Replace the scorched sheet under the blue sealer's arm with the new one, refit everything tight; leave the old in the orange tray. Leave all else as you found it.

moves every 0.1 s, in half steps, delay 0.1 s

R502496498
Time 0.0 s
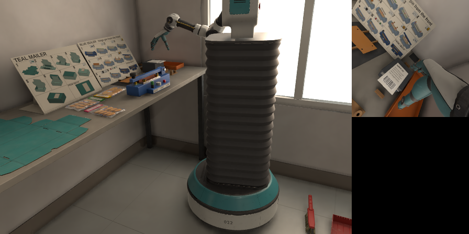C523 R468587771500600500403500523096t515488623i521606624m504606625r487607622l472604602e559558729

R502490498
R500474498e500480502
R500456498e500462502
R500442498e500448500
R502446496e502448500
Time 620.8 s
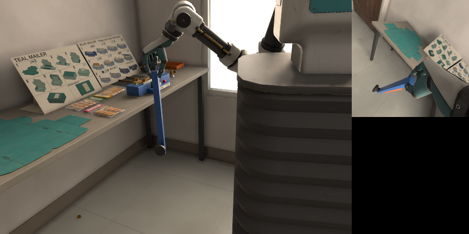C523 R479567496500600500403500525005t515533623i516562625m507545563r490543556l478542551e569562477

R501554512500522500500
R501554512502522500500
R499554512502520500500
R499552510500520500500
R499546510500518500500
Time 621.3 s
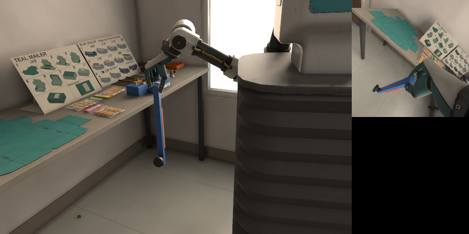C523 R479580500500600500409500541005t515533623i516562625m507545563r490543556l478542551e572564470

R499534508500516500500
R499522506502510500500
R500510502
R500502498500502500500
hold
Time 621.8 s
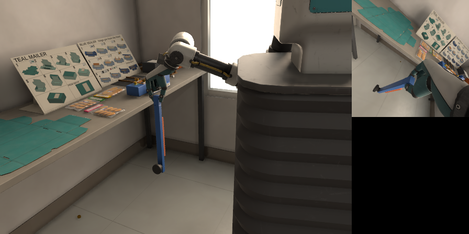C523 R479589502500600500414500551005t515534623i516562625m507545563r490543556l478542551e573565467

R500494498
hold
R500496498
R500502498
R500508498e502512504
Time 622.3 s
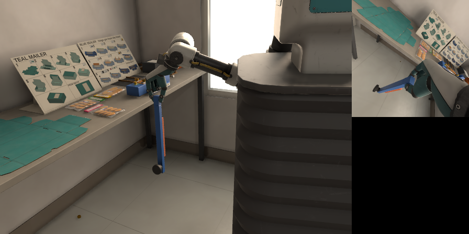C523 R479589502500600500414500551005t515534623i516562625m507545563r490543556l478542551e573565467

R500516498e502522504
R500524498e500532504
R500528498e499536506
R498534498e499542506
R498542498e502546504
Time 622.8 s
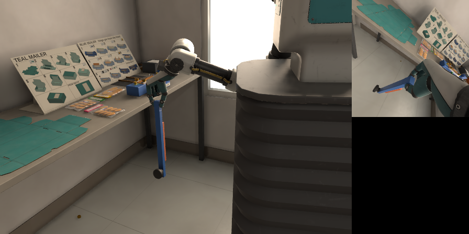C523 R479596502500600500414500551005t515534623i516562625m507545563r490543556l478542551e573573467

R500548498e502546504
R500550498e504546502
R500548498e504546504
R500542498e502546504
R500540498e501546506
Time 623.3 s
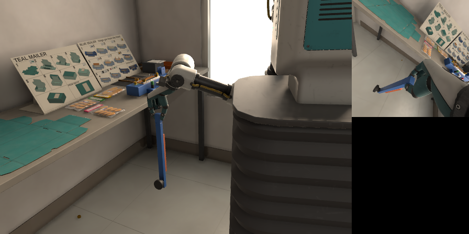C523 R479609502500600500414500551005t515534623i516562625m507545563r490543556l478542551e573585467

R500540498e501546506
R500542498e501546506
R500542498e501546506
R500540498e501546506
R502540498e501546506
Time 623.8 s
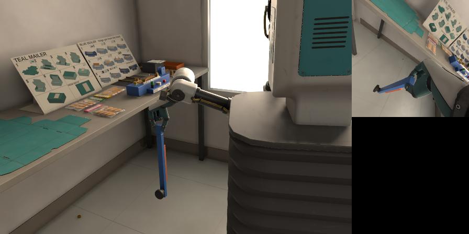C523 R479621502500600500414500551005t515534623i516562625m507545563r490543556l478542551e573596467

R502540498e501546508
R502544498e501546506
R500542498e499546506
R500538498e499546508
R500542498500500498500e499546508
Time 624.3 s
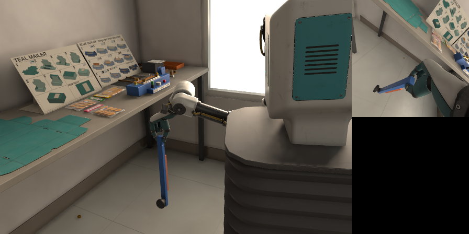C523 R479631502500600500414500551005t515534623i516562625m507545563r490543556l478542551e574606468

R502542498e501544508
R500542498e501544508
R500540498e503544510
R500540498e503544510
R500538498e503544510
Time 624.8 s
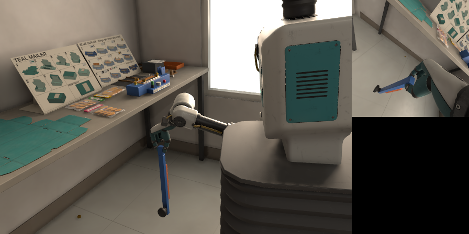C523 R479644502501600500414501551005t515534623i516562625m507545563r490543556l478542551e574620469

R502542498e503546508
R502542498e503546510
R502544498e503546510
R500540498e503546512
R500542498e503546512
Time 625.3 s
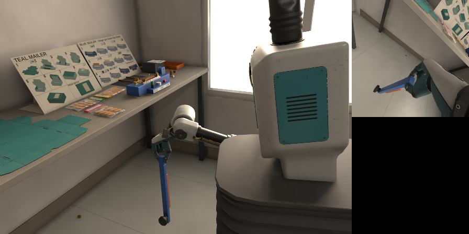C523 R479656502501600500414501551005t515534623i516562625m507545563r490543556l478542551e574631470

R500540498e503546512
R502542498e503546512
R502540498e503546514
R500540498e503546514
R500540498e503546514
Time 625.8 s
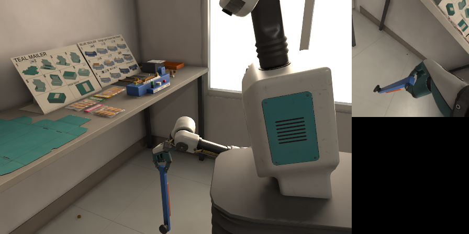C523 R479667502501600500414501551005t515534623i516562625m507545563r490543556l478542551e575643473

R500540498e503546516
R502540498e504546518
R502540498e504546518
R500540498e502546518
R500540498e502546520
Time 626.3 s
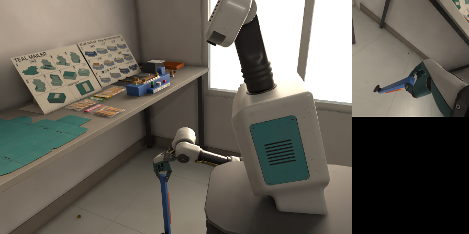C523 R479678502501600500414501551005t515534623i516562625m507545563r490543556l478542551e575655476

R500536498e502544524
R500534498e503542528
R500528498e503540532
R500520498500500502500e501532530
R500512498e502522524
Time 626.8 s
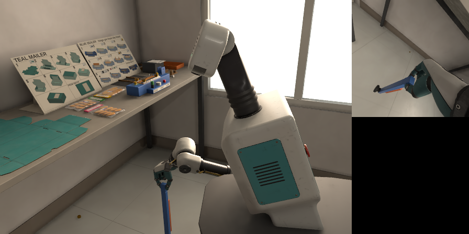C523 R479687502501600500414501551005t515534623i516562625m507545563r490543556l478542551e576666482

R500506498t506531486e501510514
R500500500e499504508
hold
R500498498500500500500
hold
